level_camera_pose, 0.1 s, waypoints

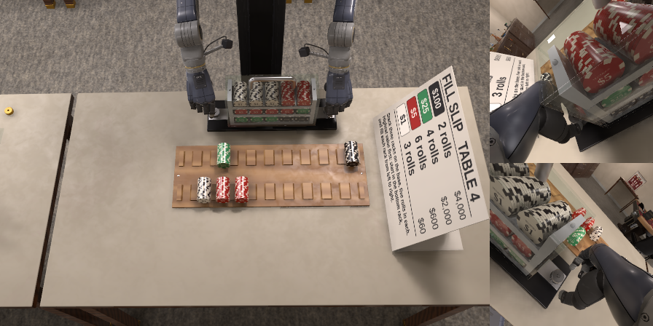R -147 1245 787, 0 100 0, 23 0 -97, 28, tips 15 17 125, 15 76 125, 6 44 75, -10 40 66, -21 39 60. L 220 1266 787, 0 100 0, 1 0 100, 13, tips 17 -27 124, 15 -66 125, 7 -44 69, -10 -42 62, -22 -40 56. Base. Camera 1303, -3 90 43, 100 3 0
R463811447500600500523500403028t500500500i500500500m500500500r500500500l500500500 L555817447500600500501500600013t500500500i500500500m500500500r500500500l500500500 B500500500

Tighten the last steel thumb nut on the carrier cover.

R463811447500600500522500403028 L555817447500600500500500600000t494489498i505512497l501500499
